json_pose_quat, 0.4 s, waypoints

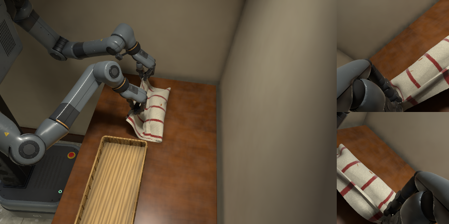R 578 -6 120, -7 0 -100, 100 4 -7, 0, tips 17 36 124, 24 49 124, 6 48 125, -13 47 121. L 595 177 116, -6 1 -100, -99 8 6, 0, tips 16 -36 125, 24 -50 125, 6 -48 125, -13 -48 121. Base. Camera 673 -698 943, 4 64 -77, 100 4 8
{"right": {"position": [0.578, -0.006, 0.120], "rotation": [0.023, -0.692, -0.721, 0.023], "gripper": 0.000, "thumb": [0.017, 0.036, 0.124], "index": [0.024, 0.049, 0.124], "middle": [0.006, 0.048, 0.125], "ring": [-0.013, 0.047, 0.121]}, "left": {"position": [0.595, 0.177, 0.116], "rotation": [0.020, 0.678, -0.734, -0.025], "gripper": 0.000, "thumb": [0.016, -0.036, 0.125], "index": [0.024, -0.050, 0.125], "middle": [0.006, -0.048, 0.125], "ring": [-0.013, -0.048, 0.121]}, "base": [0.000, 0.000, 0.000]}

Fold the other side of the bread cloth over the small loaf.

{"right": {"position": [0.610, -0.009, 0.127], "rotation": [0.032, -0.691, -0.721, 0.030], "thumb": [0.019, 0.059, 0.115], "index": [0.023, 0.036, 0.119], "middle": [0.006, 0.042, 0.122], "ring": [-0.013, 0.048, 0.121]}, "left": {"position": [0.625, 0.175, 0.122], "rotation": [0.026, 0.678, -0.734, -0.033], "thumb": [0.020, -0.064, 0.114], "index": [0.023, -0.036, 0.118], "middle": [0.006, -0.043, 0.122], "ring": [-0.012, -0.048, 0.121]}}
